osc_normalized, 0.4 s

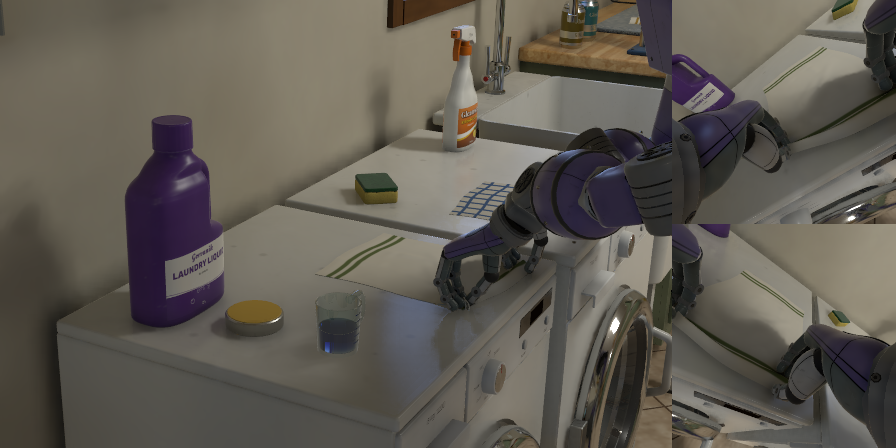R 296 -259 865, 2 -1 -100, 63 -78 2, 19, tips 14 26 124, 21 59 125, 4 59 125, -13 61 121. L 427 -143 863, 1 -2 -100, -69 72 -3, 0, tips 17 -46 119, 21 -58 123, 4 -56 122, -12 -59 122. Camera 1045 1272 1545, -26 -90 -35, -96 27 1

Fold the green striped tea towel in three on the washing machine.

[0.002, -0.001, -0.001, 0.000, 0.000, 0.000, 0.74, 0.000, 0.000, 0.000, 0.000, -0.038, 0.001, 0.000, -0.032, 0.001, 0.000, -0.039, 0.000, 0.000, 0.000, 0.000, 0.000, 0.000, 0.000, 1.00, 0.009, -0.021, -0.013, 0.001, 0.030, -0.005, -0.005, 0.013, -0.004, 0.000, 0.024, 0.000]
